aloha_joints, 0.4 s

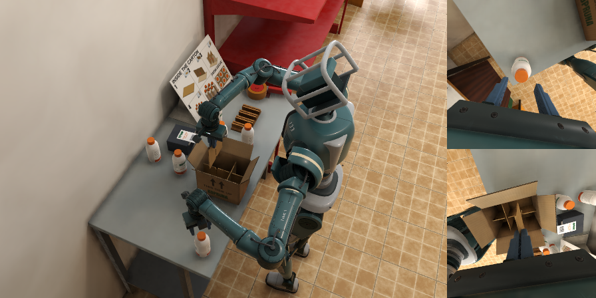R joints 114 -19 -97 58 116 -95 -15, 407 156 1179, 0 -9 -100, 100 -1 0, 2. L joints 124 97 -120 114 -92 95 -26, 327 462 1056, 0 0 -100, -70 -71 1, 55. Torso joints 485. Base. Camera -48 1089 2432, 25 -58 -78, -92 -39 -1
[2.162, 1.694, -2.098, 1.998, -1.602, 1.657, -0.458, 0.50, 1.997, -0.328, -1.695, 1.005, 2.030, -1.659, -0.258, 0.02, 0.485, 0.000, 0.000, 0.000]

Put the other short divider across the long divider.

[2.162, 1.694, -2.098, 1.998, -1.602, 1.657, -0.458, 0.50, 1.955, -0.315, -1.715, 1.051, 1.998, -1.617, -0.241, 0.00, 0.485, 0.000, 0.000, 0.000]
